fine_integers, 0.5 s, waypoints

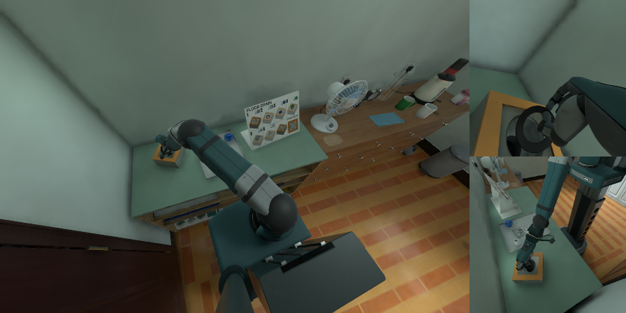R 721 356 919, 29 15 -94, 84 43 33, 0, tips 18 37 106, 18 58 108, 6 44 66. Base. Camera 5 148 1728, 50 -19 -85, -36 -93 0
72064,35582,91871,15354,25059,4258,0,1767,3723,10599,1834,5798,10770,639,4428,6601,0,0,0

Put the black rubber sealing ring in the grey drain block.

71983,35247,90522,15585,25415,3464,53,1767,4119,10399,1829,5707,10714,633,4433,6546,23,0,0
